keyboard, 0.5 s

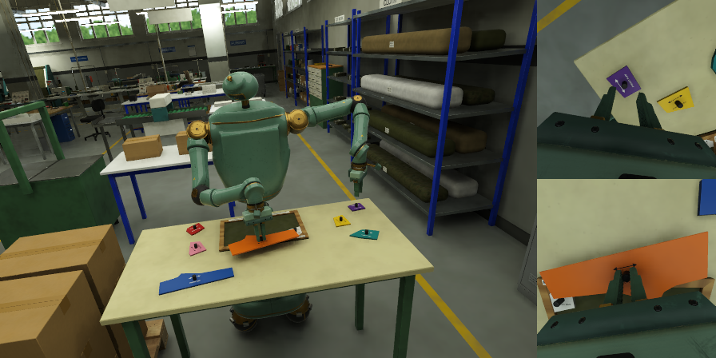R -98 714 1075, 5 99 -16, -94 0 -33, 13. L 366 679 1344, 0 100 0, -54 0 -84, 37. Base. Camera 768, -4 39 92, 100 9 0

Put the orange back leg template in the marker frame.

R> a31 f2 w68 e10 x13
